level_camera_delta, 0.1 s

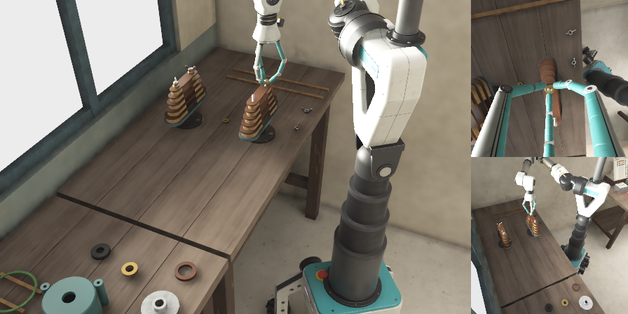R 79 862 1469, 0 100 0, 42 0 -91, 19, tips 0 -15 199, 14 8 199, -14 8 199. Base. Camera 1051, -2 63 78, 100 3 0

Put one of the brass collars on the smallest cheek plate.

R500510500500500500485t500502499i496499499m505498498
